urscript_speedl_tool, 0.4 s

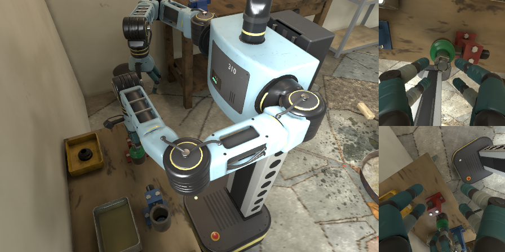R -162 552 730, 0 100 0, 99 -1 -10, 56, tips 19 -36 131, 19 36 131, -19 37 131, -19 -36 131. L -167 622 531, 1 100 0, -50 1 87, 37, tips 18 27 131, 19 -27 131, -19 -26 131, -19 26 131. Base. Camera 778, 0 72 69, 100 0 0

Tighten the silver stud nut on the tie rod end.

speedl(in_tool([0.000, 0.000, 0.000, 0.00, 0.00, 0.00]), a=5) # right
rq_move(127) # right
set_thumb([0.000, 0.000, 0.000]) # right
set_index([0.000, 0.000, 0.000]) # right
set_middle([0.000, 0.000, 0.000]) # right
set_ring([0.000, 0.000, 0.000]) # right
speedl(in_tool([0.012, 0.033, 0.001, 0.00, -0.02, -1.86]), a=5) # left
rq_move(170) # left
set_thumb([0.000, 0.000, 0.000]) # left
set_index([0.000, 0.000, 0.000]) # left
set_middle([0.000, 0.000, 0.000]) # left
set_ring([0.000, 0.000, 0.000]) # left
set_base([0.000, 0.000, 0.000])
